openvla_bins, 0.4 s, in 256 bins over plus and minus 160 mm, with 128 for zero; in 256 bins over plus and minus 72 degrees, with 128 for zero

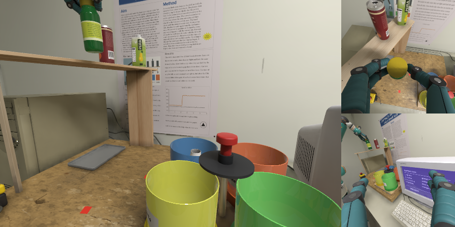R 417 12 -78, -41 -9 91, 91 6 41, 126, tips 0 -75 146, 12 74 147, -12 74 147. L -216 -287 401, 11 61 79, 98 4 -17, 33, tips 0 25 145, 12 -25 146, -12 -25 146. Base. Head 33 10. Camera 302, 0 -98 -18

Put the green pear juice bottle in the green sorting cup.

128 128 128 128 128 128 255 128 128 128 128 128 128 128 128 128 189 154 98 128 141 130 36 128 128 128 128 128 128 128 128 128 128 128 128 128 128
